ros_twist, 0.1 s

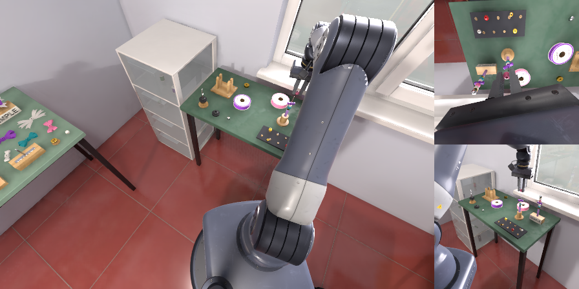R 568 -247 207, 1 0 -100, 40 92 0, 15. Base. Camera 10 145 755, 53 -6 -85, -11 -99 0

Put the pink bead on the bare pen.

twist: {linear: {x: 0.013, y: -0.007, z: 0.007}, angular: {x: 0.00, y: 0.00, z: 0.00}}
gripper: {position: 0.008}
cmd_vel: {linear: {x: 0.000, y: 0.000}, angular: {z: 0.00}}
